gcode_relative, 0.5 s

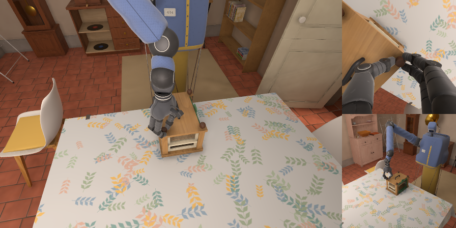R 827 -178 198, 0 -1 -100, 62 -79 0, 13, tips 0 -19 175, 15 17 177, -15 17 177. Base. Camera 1288 -224 785, -67 11 -73, 16 99 0

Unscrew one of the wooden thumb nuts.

G91 G1 X-0.2 Y0.3 Z-0.3 A-0.2 B0.0 C7.4 S26.6
M100 (thumb) 0.0 -21.6 6.0
M100 (index) 0.0 16.9 4.4
M100 (middle) 0.0 17.0 3.6
